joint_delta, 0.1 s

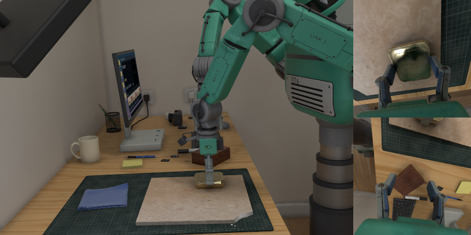R joints 142 14 34 121 -48 -42 -17, 400 -158 151, 0 0 -100, 98 -20 0, 72. L joints 128 -16 28 99 -26 -31 41, 445 25 38, 0 0 -100, -20 -98 0, 78. Torso joints 228. Base. Camera 680 1090 469, -13 -97 -21, -99 15 -6

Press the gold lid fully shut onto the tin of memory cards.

R500500501499501499499500 L492504501498483501512490 B500500500
